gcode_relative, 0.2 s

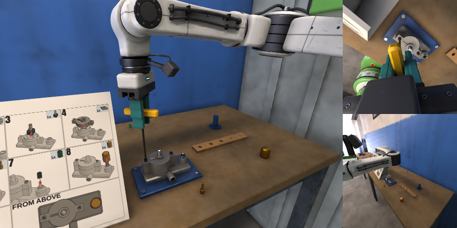R 749 317 192, -1 0 -100, 83 -56 0, 20. Base. Camera 356 364 364, 88 -29 -37, -31 -95 -2

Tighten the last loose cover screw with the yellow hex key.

G91 G1 X-0.6 Y-0.1 Z-0.4 A0.1 B0.1 C23.1 S0.1
